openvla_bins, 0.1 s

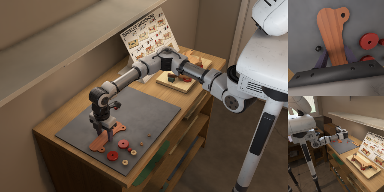R -173 176 1253, 1 77 64, 83 35 -43, 51. Base. Camera 956, -1 -77 -64

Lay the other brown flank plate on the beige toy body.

128 126 126 128 128 128 95 128 128 128
